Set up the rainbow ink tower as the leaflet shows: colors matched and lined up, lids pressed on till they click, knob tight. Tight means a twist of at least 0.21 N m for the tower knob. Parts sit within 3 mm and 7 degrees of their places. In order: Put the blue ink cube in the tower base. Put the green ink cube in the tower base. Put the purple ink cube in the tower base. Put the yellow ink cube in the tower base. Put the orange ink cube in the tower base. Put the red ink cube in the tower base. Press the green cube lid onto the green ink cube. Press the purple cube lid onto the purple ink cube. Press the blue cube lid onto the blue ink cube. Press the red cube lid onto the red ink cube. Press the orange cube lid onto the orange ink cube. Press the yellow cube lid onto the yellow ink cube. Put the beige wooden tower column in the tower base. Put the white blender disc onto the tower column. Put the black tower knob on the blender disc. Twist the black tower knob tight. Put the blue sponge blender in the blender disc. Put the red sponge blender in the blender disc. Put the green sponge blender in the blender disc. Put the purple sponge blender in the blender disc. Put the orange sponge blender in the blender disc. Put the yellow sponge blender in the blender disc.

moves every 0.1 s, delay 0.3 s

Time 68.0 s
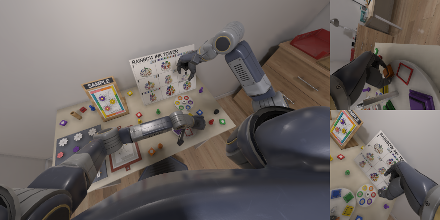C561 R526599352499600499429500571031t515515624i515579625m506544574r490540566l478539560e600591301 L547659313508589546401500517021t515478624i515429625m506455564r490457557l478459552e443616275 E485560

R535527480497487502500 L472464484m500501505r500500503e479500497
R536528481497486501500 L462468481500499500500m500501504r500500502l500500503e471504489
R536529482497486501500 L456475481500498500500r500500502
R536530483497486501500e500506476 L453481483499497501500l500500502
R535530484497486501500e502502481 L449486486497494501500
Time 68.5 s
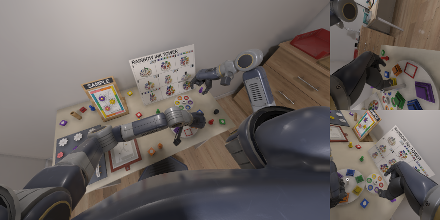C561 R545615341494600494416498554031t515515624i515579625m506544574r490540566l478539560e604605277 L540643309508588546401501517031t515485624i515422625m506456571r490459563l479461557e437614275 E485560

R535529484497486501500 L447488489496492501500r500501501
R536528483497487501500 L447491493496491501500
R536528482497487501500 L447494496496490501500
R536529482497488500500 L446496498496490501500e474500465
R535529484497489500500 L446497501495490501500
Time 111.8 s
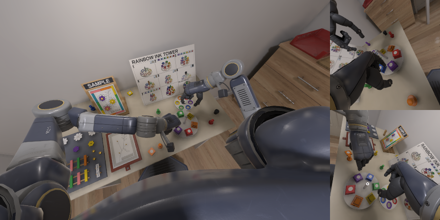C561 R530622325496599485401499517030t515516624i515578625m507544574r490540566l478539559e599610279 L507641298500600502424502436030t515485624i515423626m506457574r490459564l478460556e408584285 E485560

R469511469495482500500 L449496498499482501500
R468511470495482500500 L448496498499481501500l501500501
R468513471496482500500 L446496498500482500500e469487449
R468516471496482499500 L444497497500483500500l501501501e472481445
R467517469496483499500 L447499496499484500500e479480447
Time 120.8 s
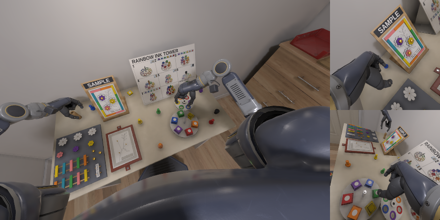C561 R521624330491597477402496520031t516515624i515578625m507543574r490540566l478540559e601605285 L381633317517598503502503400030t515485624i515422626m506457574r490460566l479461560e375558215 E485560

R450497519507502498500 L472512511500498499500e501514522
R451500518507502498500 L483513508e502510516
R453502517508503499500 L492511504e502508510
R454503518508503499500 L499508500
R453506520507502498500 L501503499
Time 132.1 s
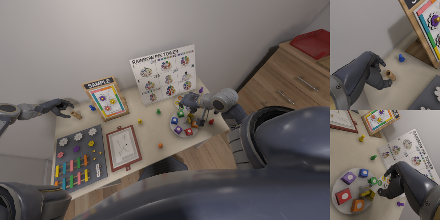C561 R531632324508599514419498558027t515518625i515576625m506543574r490541566l479539560e598616253 L360645324521598505506504400030t515485624i515422626m506457574r490460566l479461560e376576226 E485560

R507512495499518501500e510488502
R506513495499519501500e505494502
R505513495499519501500e502498502
R505515495499519501500e500500503
R504517495499518501500e499502507
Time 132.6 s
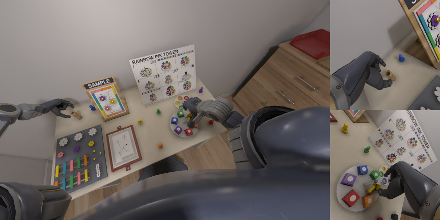C561 R535638321511599509443499582027t515518625i515576625m506543574r490541566l479539560e607606253 L359645324521598505506504400030t515485624i515422626m506457574r490460566l479461560e376576226 E485560

R503517496499517501500e499503511
R502514498500513501500e499502510
R502510499500508501500e500500506
R502506499
hold
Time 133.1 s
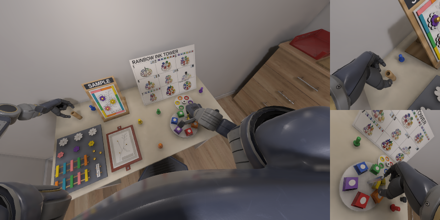C561 R537647319511599503475500597027t515518625i515576625m506543574r490541566l479539560e608606255 L360645324521598505506504400030t515485624i515422626m506457574r490460566l479461560e376576226 E485560

hold
hold
hold
R501506499e504495507
R502512499e508490511
R502514500e506491512
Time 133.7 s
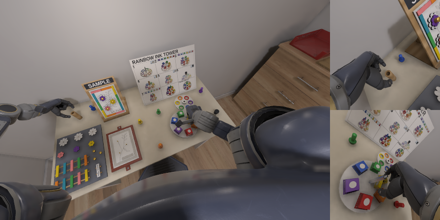C561 R537650319510599502482500598027t515518625i515576625m506543574r490541566l479539560e608606257 L360645324521598505506504400030t515485624i515422626m506457574r490460566l479461560e376576226 E485560

R502512500e503494510
R501508500e503495509
R500503499e502496508
R500501498e501498505
R501500499500501500500e500500502
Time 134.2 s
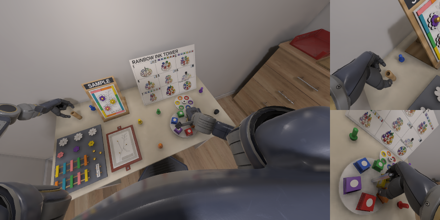C561 R538656319510599502482500598027t515518625i515576625m506543574r490541566l479539560e611602261 L359645324521598505506504400030t515485624i515422626m506457574r490460566l479461560e376576226 E485560

hold
hold
Rt500505500i500496500
Rt500506500i500495500
Rt500506500i500495500
Rt500505500i500495500
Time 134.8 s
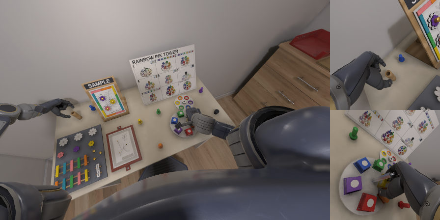C561 R538656319510599502482500598027t515518625i515576625m506543574r490541566l479539560e611601263 L359645324521598505506504400030t515485624i515422626m506457574r490460566l479461560e376576226 E485560

Rt500505500i500495500
Rt500502500i500498500
R501500499t501505499i501495499l500500499
Rt501510497i501489497m500500497r500500497l500500497
Rt501514496i501485496l501500497
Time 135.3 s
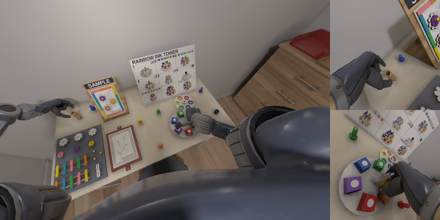C561 R537656319510599502482500598017t515525625i515570626m506543574r490541566l479539560e611601263 L360645324521598505506504400030t515485624i515422626m506457574r490460566l479461560e376576226 E485560

Rm500500497
Rt501515496m500500497r499500497l501501497
Ri502486497m500500497
Rm500500497r500500497
R501498499m500500497r500501497l500500498
R501491499e504493509
R501482500m500500497r500501497l500500498e508485519
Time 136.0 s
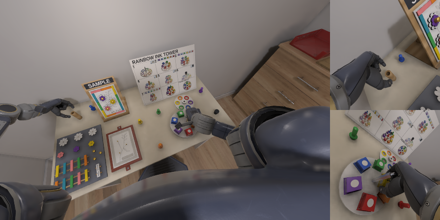C561 R538656319510599502482500598015t515526624i514569625m506543569r490541561l479540555e611601263 L360645324521598505506504400030t515485624i515422626m506457574r490460566l479461560e376576226 E485560

R499470505500499501500e510477530
R497463510499497503500e508478526
R495464516498494508500t501513497m500501498r500501499l500501499e509478511
R494468521497491513500e512473500
R495471524496490515500
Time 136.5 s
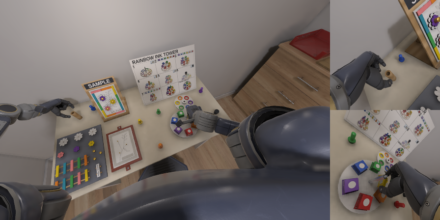C561 R537648320510600502482500598015t515527624i515569625m506544565r490542557l479540552e614595271 L359645324521598505506504400030t515485624i515422626m506457574r490460566l479461560e376576226 E485560

R498477525496490515500
R507494522495489515500
R517511517495489515500
R524520509495491515500
R526524504494492514500e502501483
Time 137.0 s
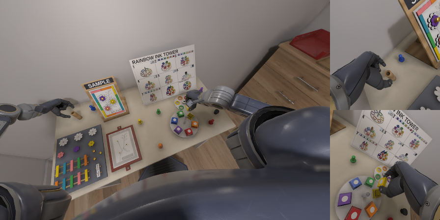C561 R533632331489599495466501594016t515526624i515569625m506544563r490542557l478541551e620580274 L359645324521598505506504400030t515485624i515422626m506457574r490460566l479461560e376576226 E485560

R527526501493491513500e496524484
R526528499493490513500t500514496m500501500r499501499l500501499e492536485
R525529500493490513500
R524529502492490512500
R520527502493491510500
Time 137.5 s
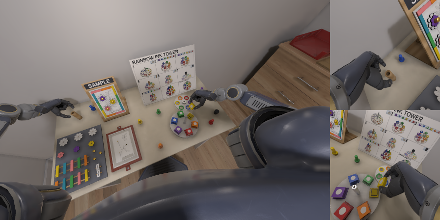C561 R544642336466592479449501586016t515526624i515569625m506544563r490542557l478541551e622577265 L359645324521598505506504400030t515485624i515422626m506457574r490460566l479461560e376576226 E485560

R516523501495494507500
R509518500498497503500
R504512499
R502506498
hold
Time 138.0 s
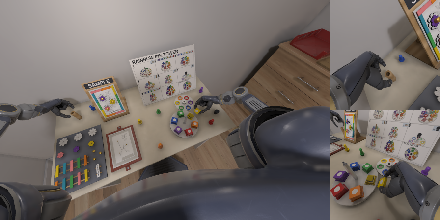C561 R555656337453579461436500577016t514526624i515569625m506545563r490543556l478542551e615593267 L359645324521598505506504400030t515485624i515422626m506457574r490460566l479461560e376576226 E485560

R500500500
hold
hold
hold
R501503498
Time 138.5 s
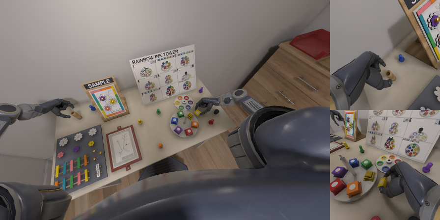C561 R556659337453579460435500576016t514526624i515569625m506545563r490543556l478542551e614595268 L359645324521598505506504400030t515485624i515422626m506457574r490460566l479461560e376576226 E485560

R501506498t501512497e499501503
R502505500i502487497e500500505
R503503501t501511498i502488497
R503503501
R503503501t501510498i502489497
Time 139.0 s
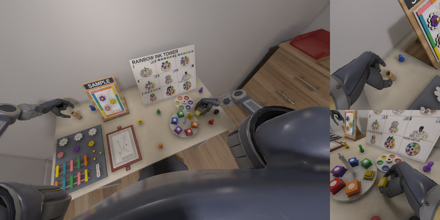C561 R556661337453579460435500576016t514526624i515569625m506545563r490543556l478542551e614596268 L359645324521598505506504400030t515485624i515422626m506457574r490460566l479461560e376576226 E485560

R503504501
R503504501
R502504501
R502503501
hold
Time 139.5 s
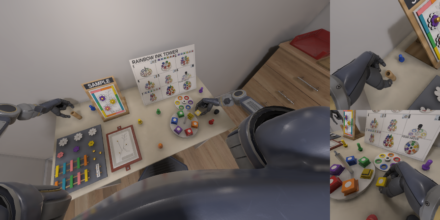C561 R558663338453579460435500576015t515527624i516567625m506545563r490543556l478542551e613596269 L359645324521598505506504400030t515485624i515422626m506457574r490460566l479461560e376576226 E485560

hold
R501500499t500507499i501493499
Rt500503500i500497500
Rt500499500i500500499
Rt500498500i500501500
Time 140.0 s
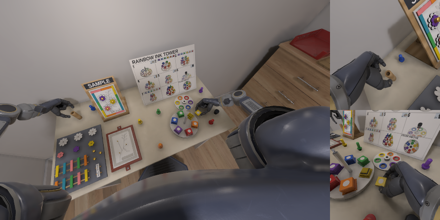C561 R558664339453579460435500576016t515526624i516568625m506545563r490543556l478542551e613597270 L359645324521598505506504400030t515485624i515422626m506457574r490460566l479461560e376576226 E485560

Rt500497500i500502500
Rt499496500i500503500
Rt499490500i500508500m500499505r500498504l501498504
Rt499489499i500506500m500498507r500499503l500499503
Rt499490499m500498507r500498507l501498506
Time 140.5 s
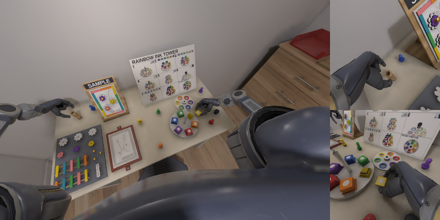C561 R558664338453579460435500576020t516524625i516571625m506545563r490543556l478542551e613597270 L359645324521598505506504400030t515485624i515422626m506457574r490460566l479461560e376576226 E485560

Rt499493499m500500506r500500504l500499503
Rm500500504r500500504
Rt500498500m500500503r500500502l500500502
R500497499t500500501r500500502
R500491500t500503501r500500502
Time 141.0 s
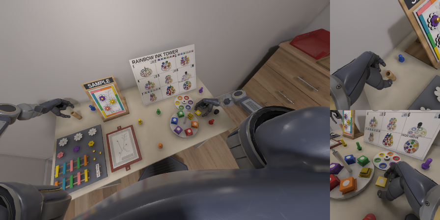C561 R558664338453579460435500576034t515511624i515578625m506544572r490541562l478539556e613597270 L359645324521598505506504400030t515485624i515422626m506457574r490460566l479461560e376576226 E485560

R500486500501500499500t500504500l501500502
R499488499505499494500t500504500r500499501
R498492498509499490500e508487491
R497494498511500489500r500499501e508486490
R497495497511500488500
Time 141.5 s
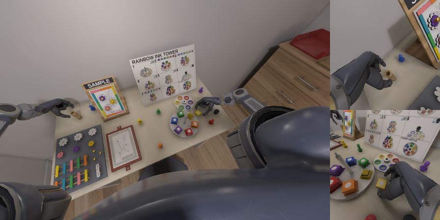C561 R558660339455581462435500576032t515513624i515578625m506543574r490541565l478539559e614595269 L359645324521598505506504400030t515485624i515422626m506457574r490460566l479461560e376576226 E485560

R497495497511500488500
R498494497511500488500
R498494497511500488500
R498495496511500488500
R499497495511499488500
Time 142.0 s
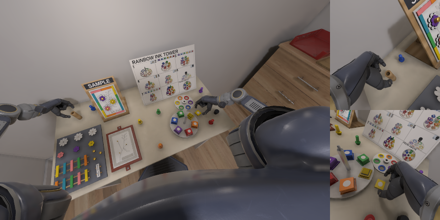C561 R557658338475595480434499575031t515515624i515578625m506543574r490540566l479539560e618588264 L359645324521598505506504400030t515485624i515422626m506457574r490460566l479461560e376576226 E485560

R499499495510499489500e505485500
R498502496507500492500e503492500
R499505497505500496500
hold
hold
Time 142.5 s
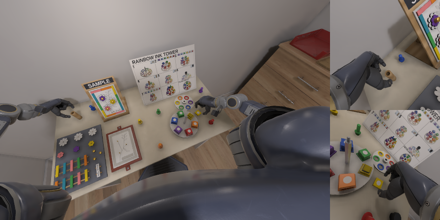C561 R557656337496600499433498575031t515515624i515578625m506543574r490540566l479539560e622579261 L359645324521598505506504400030t515485624i515422626m506457574r490460566l479461560e376576226 E485560

hold
R500500500
hold
hold
hold
R499507499500501500500t500505500i499496500
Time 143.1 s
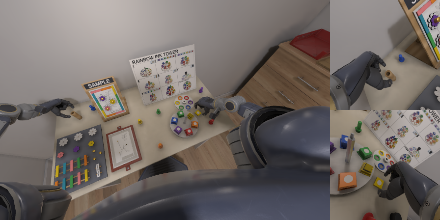C561 R557658337498600502433497575031t515515624i515578625m506543574r490540566l479539560e621580260 L359645324521598505506504400030t515485624i515422626m506457574r490460566l479461560e376576226 E485560

R498515499500502500500
R498514500i500496500
R500509500t500504500i500495500
R501505499t500504500
Rt500504500i500496500
Rt500504500i500496500
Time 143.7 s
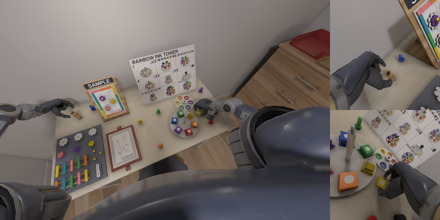C561 R556662337498600502435497576025t515519624i515574625m506543574r490540566l479539560e620583261 L359645324521598505506504400030t515485624i515422626m506457574r490460566l479461560e376576226 E485560

Rt500504500i500496500
Rt500505500i500495500
Rt500503499i500497499
Rt501510498i501491498m500500498r500500498l500500498
Rt501516496i502485496m500500497r500500497
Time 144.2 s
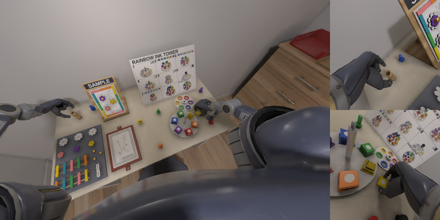C561 R556664337498600502435497576018t515523625i515568626m506543574r490540566l479539560e620584261 L359645324521598505506504400030t515485624i515422626m506457574r490460566l479461560e376576226 E485560

R500499500t501517496i502484496m500500497l501500497
R500492500t501518495i502484495m500500497r500500497
R498485499m500500497r500500497l501501497
R489480496500497500500i503483495m500500497
R479477494500494500500m500500497r500500497l500500498e502491511
R474480489500492500500m500500497l500500498
R473485483500492500500t502517496m500500497r500501497l500500498
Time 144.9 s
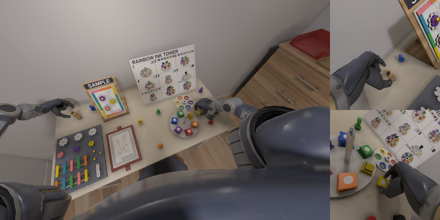C561 R556661337498600502435497576015t515525624i515567625m506543569r490540562l479540556e620583260 L359645324521598505506504400030t515485624i515422626m506457574r490460566l479461560e376576226 E485560

R478492482500493500500
R485498485500495500500m500501498r500501498l500501498
R492504491
R498506496
R501504499m500501499r500501499l500501499
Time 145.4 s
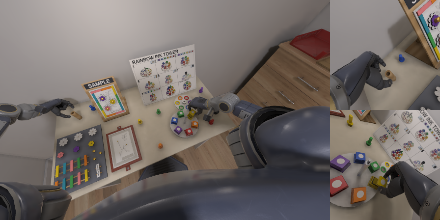C561 R543652331498600502425497566016t515525624i516567625m506543565r490541558l479540553e621581263 L360645324521598505506504400030t515485624i515422626m506457574r490460566l479461560e376576226 E485560

R501502499500499500500
hold
Rr499502499
hold
hold
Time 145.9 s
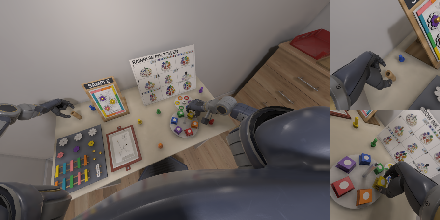C561 R541654328498600502424497564016t515525624i516567625m506545563r490542556l478542551e620582263 L359645324521598505506504400030t515485624i515422626m506457574r490460566l479461560e376576226 E485560

R501503500502502500500
R501507500503503500500
R500509499
R501508499
R501505499
hold
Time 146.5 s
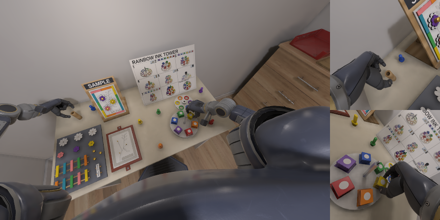C561 R541656329498600504425496566016t515525624i516567625m506545563r489543556l478542551e620585261 L359645324521598505506504400030t515485624i515422626m506457574r490460566l479461560e376576226 E485560

R500502499500500500500
hold
Rt502513497i501487497 L501501499t500495500i500505500
R501503499t501504499i501496499 L501509500
R501504500t500499500i500501500 L500516501t500495500i500505500
R501503500t500498500i500502500 L500515501t500495500i500506500
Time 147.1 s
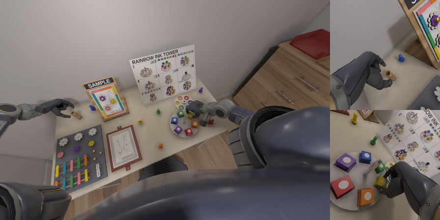C561 R541657329498600505425495566016t514525624i516567625m506545563r489543556l478542551e619586261 L359645324521598505506504400030t515485624i515422626m506457574r490460566l479461560e376576226 E485560

R501500500t500497500i500503500 L501511500t500496500i500506500
Rt500496500i500504500 L501505500t500496500i500506500
Rt500492500i500508500m500499505r500498504l501498504 Lt500495500i500506500
Rt501494500m500499506r500499503l500499503 Lt500495500i500506500
Rm500500506r500498507l501498506 Lt500495500i500506500
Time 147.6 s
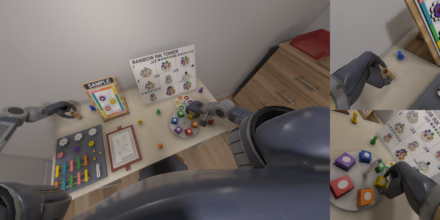C561 R542658329498600505425496566021t514522624i515570625m506545563r489543556l478542551e619586261 L360652324521598505506504400018t515477625i515431626m506457574r490460566l479461560e377580228 E485560

Rm500500506r500499504l500499503 Lt500498500
Rm500499505r500500504l500500503 Lt500494498i501506498l500500499
R500498499m500499504r500500502l500500502 Lt501489497i502511496m500500497r500500497l500500497
R500491499r500500502 Lt501484496i502514495l501500497
R502483501r500500502 L501498499t501485496m500500497r500500497
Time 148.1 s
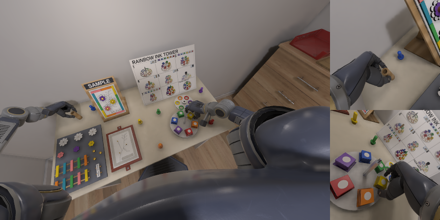C561 R542657329498600505425496566031t515515624i515578625m506544571r490541562l478539556e619586261 L359652325521598505506504400012t515474625i515437626m506457574r490460566l479461560e377581228 E485560

R511478510500502500500r500500502l501500501 L503492499t501484496i502514496m500500497r500500497l501499497
R521477521499503500500r500499501 L507485498m500500497
R529478529498504500500l501500501 L518479497t501485496m500500497r500500497l500500498e495481489
R534480533498505499500 L529475495m500500497r500500497l500500498e494475486
R536481531498506499500 L539473494e495472486
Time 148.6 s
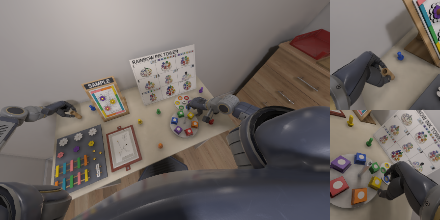C561 R545650332499600504427496568031t515515624i515578625m506543574r490541566l478539559e621582262 L360650325521598505506504400010t515472624i515438626m507456570r490460562l479461556e377580227 E485560

R535483527498505500500 L545473494m500500497r500499497l500499498e496469489
R527491519499504500500 L547475492e497466494
R517499510 L548476492m500500497l500499498
R509501504 L548477494
L548478495m500499498r500499499l500499499e502460510
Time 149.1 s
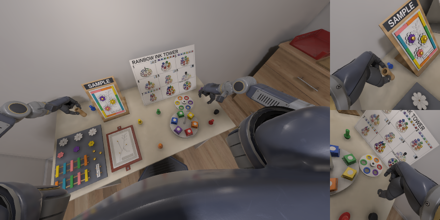C561 R562640349500600500433499574031t515515624i515578625m506543574r490540566l479539559e623570268 L379637323520598505506504400010t515472624i515438626m507456566r490459558l479460553e374566220 E485560

L550481495
L551484495e504474515
L552485496r499498499e500498509
L550485497e499506512
L549486497
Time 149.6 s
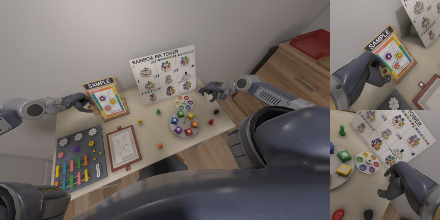C561 R565640351500600500434500575031t515515624i515578625m506543574r490540566l479539559e623570268 L406625320520598505506504400010t515472624i515438626m507455563r490458556l478459551e375544223 E485560

L550487498
L551488500
L552490502e505510542
L553492502e511508550
L554493501e515508553
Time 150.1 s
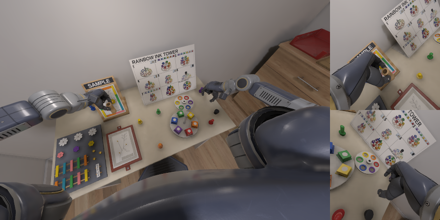C561 R565640351500600500434500575031t515515624i515578625m506543574r490540566l479539559e623570268 L434617320520598505506504400010t515472624i515438626m507455563r490457556l478458551e375545232 E485560

L554494500e521508555
L554496499e528507556
L554498498e535507555
L555498498e542507553
L554500497e545506548
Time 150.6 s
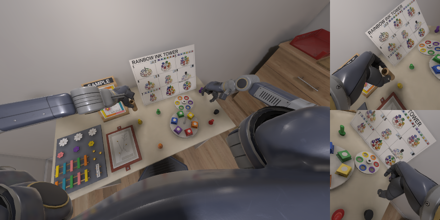C561 R565640351500600500434500575031t515515624i515578625m506543574r490540566l479539559e623570268 L463614321520598505506504400010t515472624i515438626m507455563r490457556l478458551e381550259 E485560

L553502494e548507542
L552503494e551507536
L553503496e553507531
L553502496e556506526
L552503494e556506519
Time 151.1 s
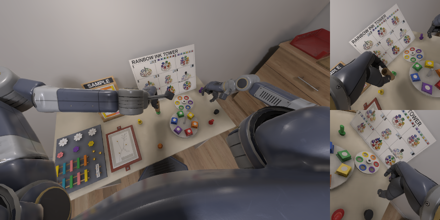C561 R565640351500600500434500575031t515515624i515578625m506543574r490540566l479539559e622570268 L493614320520598505506503400010t515472624i515438626m507455563r490457556l478458551e404553287 E485560

L547507492e550508514
L540508491e543509508
L531508492e534507504
L522510493e524508502
L512509496e514505501
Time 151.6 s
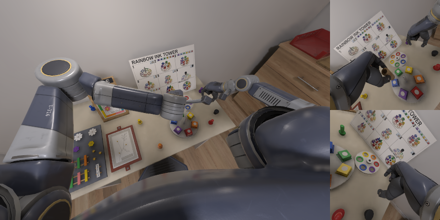C561 R565641351500600500434500575031t515515624i515578625m506543574r490540566l479539559e622571268 L521617319520598505506503400010t515472624i515438626m507455563r490457556l478458551e433558300 E485560

L504509497
hold
L499500499
hold
hold
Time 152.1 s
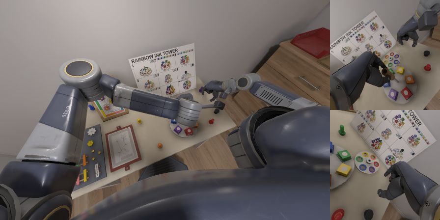C561 R565639351500600500434500575031t515515624i515578625m506543574r490540566l479539559e622569268 L530620317520598505506504400010t515472624i515438626m507455563r490457556l478458551e445559302 E485560

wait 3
R498499498 L498499498
hold
hold
R499499499
hold
